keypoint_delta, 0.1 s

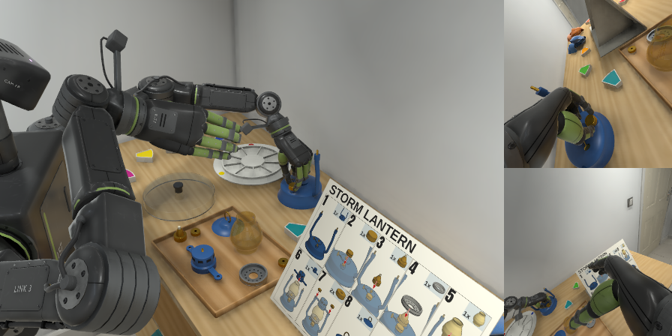R -91 418 807, 29 60 75, 94 -2 -35, 96, tips 15 -12 123, 21 106 124, 4 106 125, -13 107 122, -28 104 102. L 92 802 1210, 0 100 0, -71 0 71, 8, tips 9 -31 124, 22 -64 126, 7 -44 73, -9 -40 65, -21 -40 59. Base. Camera 870, -1 53 85, 100 2 0

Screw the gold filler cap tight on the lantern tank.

R500500500500500500500500500 L500500500506501494495501505t497488498i503511497m500500500r500500500l501500499
